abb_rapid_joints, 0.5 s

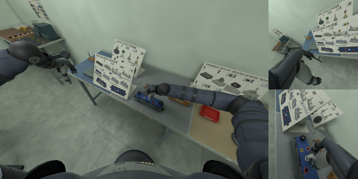R joints 65 43 -89 106 33 -59 63, 548 -126 108, 2 0 -100, 97 25 2, 11, tips 15 32 124, 24 58 125, 6 59 125, -10 43 56, -22 42 51. L joints 79 75 -66 116 65 -78 50, 518 360 333, 0 0 -100, -99 -17 0, 73, tips 15 -3 125, 24 -91 126, 6 -91 126, -10 -40 66, -21 -39 59. Torso joints 822. Base. Head 0 50. Camera 128 0 679, 64 0 -77, 0 -100 0
T_ROB_R: MoveAbsJ [64.8,42.7,-89.1,106.0,33.2,-58.8,63.4], vmax, fine, tool0;
T_ROB_R: g_MoveTo 11.4;
T_ROB_R: Set_thumb [15.2,32.5,124.0];
T_ROB_R: Set_index [23.5,58.3,125.1];
T_ROB_R: Set_middle [5.7,59.3,125.3];
T_ROB_R: Set_ring [-9.8,43.1,55.7];
T_ROB_R: Set_little [-21.8,42.1,50.8];
T_ROB_L: MoveAbsJ [78.7,75.4,-66.4,116.4,64.9,-78.4,50.5], vmax, fine, tool0;
T_ROB_L: g_MoveTo 73.2;
T_ROB_L: Set_thumb [14.8,-2.8,124.7];
T_ROB_L: Set_index [24.2,-91.0,125.7];
T_ROB_L: Set_middle [6.4,-90.9,125.9];
T_ROB_L: Set_ring [-9.7,-39.9,65.9];
T_ROB_L: Set_little [-21.1,-39.0,59.4];
Set_torso [821.7];
Set_base [0.0,0.0,0.0];
Set_head [0.0,49.9];

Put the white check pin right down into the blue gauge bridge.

T_ROB_R: MoveAbsJ [63.4,42.2,-89.3,104.8,31.6,-57.7,63.8], vmax, fine, tool0;
T_ROB_R: g_MoveTo 0.0;
T_ROB_R: Set_thumb [15.8,48.8,118.7];
T_ROB_R: Set_index [22.4,50.9,122.4];
T_ROB_R: Set_middle [5.5,50.4,121.5];
T_ROB_R: Set_ring [-9.9,43.3,55.5];
T_ROB_R: Set_little [-21.4,41.4,51.1];
T_ROB_L: Set_thumb [14.9,-3.0,124.7];
T_ROB_L: Set_index [24.1,-91.8,125.7];
T_ROB_L: Set_middle [6.3,-91.7,125.9];
T_ROB_L: Set_little [-20.9,-39.0,59.4];
